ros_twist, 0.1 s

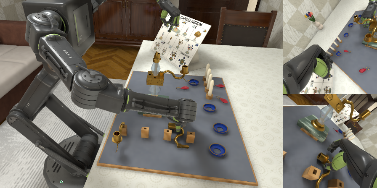R 539 -219 36, 5 21 -98, -1 98 21, 46, tips 15 16 124, 24 77 126, 7 77 126, -10 40 66, -21 39 59. L 470 204 283, 0 0 -100, -91 42 0, 0, tips 21 -44 80, 17 -48 124, 6 -43 74, -10 -40 66, -22 -39 60. Base. Camera 484 -920 616, -11 83 -54, 99 14 1

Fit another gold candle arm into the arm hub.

right_twist: {linear: {x: 0.000, y: -0.005, z: 0.013}, angular: {x: 0.00, y: 0.00, z: 0.00}}
right_gripper: {position: 0.045}
right_thumb: {thumb_x: 0.000, thumb_y: 0.000, thumb_z: 0.000}
right_index: {index_x: 0.000, index_y: 0.000, index_z: 0.000}
right_middle: {middle_x: 0.000, middle_y: 0.000, middle_z: 0.000}
right_ring: {ring_x: 0.000, ring_y: 0.000, ring_z: 0.000}
right_little: {little_x: 0.000, little_y: 0.000, little_z: 0.000}
left_twist: {linear: {x: 0.000, y: 0.000, z: 0.000}, angular: {x: 0.00, y: 0.00, z: 0.00}}
left_gripper: {position: 0.000}
left_thumb: {thumb_x: 0.000, thumb_y: 0.000, thumb_z: 0.000}
left_index: {index_x: 0.000, index_y: 0.000, index_z: 0.000}
left_middle: {middle_x: 0.000, middle_y: 0.000, middle_z: 0.000}
left_ring: {ring_x: 0.000, ring_y: 0.000, ring_z: 0.000}
left_little: {little_x: 0.000, little_y: 0.000, little_z: 0.000}
cmd_vel: {linear: {x: 0.000, y: 0.000}, angular: {z: 0.00}}
